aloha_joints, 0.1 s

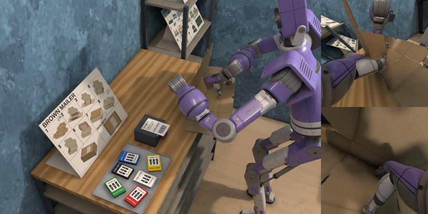R joints 68 28 -75 123 11 -96 78, 420 -17 835, 2 0 -100, 100 0 2, 96, tips 16 -8 122, 21 106 124, 4 106 125, -13 107 122. L joints 65 44 -31 96 87 -88 -54, 479 180 909, 0 0 -100, -5 100 0, 64, tips 76 -70 88, 24 -145 95, 4 -153 102, -18 -145 97. Torso joints 430. Base. Camera 67 1389 2067, 30 -66 -68, -91 -41 0
[1.141, 0.759, -0.549, 1.681, 1.521, -1.532, -0.938, 0.66, 0.076, -0.070, 0.088, 0.024, -0.145, 0.095, 0.004, -0.153, 0.102, -0.018, -0.145, 0.097, 1.185, 0.493, -1.310, 2.150, 0.184, -1.679, 1.358, 1.00, 0.016, -0.008, 0.122, 0.021, 0.106, 0.124, 0.004, 0.106, 0.125, -0.013, 0.107, 0.122, 0.430, 0.000, 0.000, 0.000]

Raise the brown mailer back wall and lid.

[1.144, 0.758, -0.553, 1.684, 1.520, -1.537, -0.936, 0.63, 0.074, -0.073, 0.085, 0.027, -0.144, 0.096, 0.004, -0.153, 0.101, -0.018, -0.145, 0.097, 1.175, 0.495, -1.306, 2.123, 0.227, -1.662, 1.350, 0.88, 0.015, -0.008, 0.122, 0.021, 0.106, 0.124, 0.004, 0.093, 0.128, -0.012, 0.107, 0.122, 0.429, 0.000, 0.000, 0.000]
